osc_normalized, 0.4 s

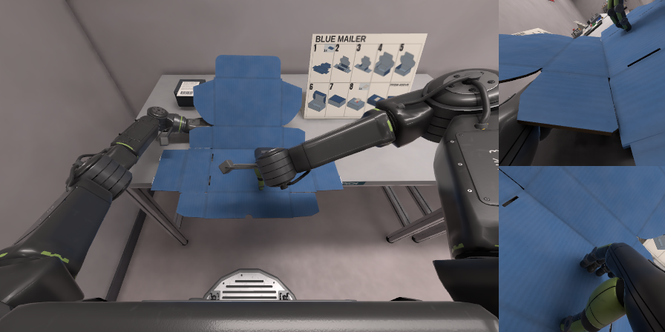R 433 -35 841, 8 1 -100, 100 1 8, 80, tips 15 -1 125, 21 94 125, 4 94 125, -13 95 122, -28 96 107. L 614 128 797, 7 -46 -89, -12 88 -46, 30, tips 53 -103 77, 26 -143 97, 5 -153 102, -18 -145 97, -40 -123 85. Base. Head 0 52. Camera 96 1 1310, 61 0 -79, 0 -100 0

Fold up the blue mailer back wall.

[0.003, 0.001, 0.003, 0.000, 0.028, 0.011, -0.79, 0.000, 0.000, 0.000, 0.000, 0.000, 0.000, 0.000, 0.000, 0.000, 0.000, 0.000, 0.000, 0.000, 0.000, 0.000, 0.000, 0.000, 0.000, 0.000, 0.000, 0.000, 0.40, 0.013, -0.004, -0.014, 0.000, 0.000, 0.000, 0.000, 0.000, 0.000, 0.000, 0.000, 0.000, 0.000, 0.000, 0.000, 0.000, 0.000, 0.000, 0.000, 0.000]
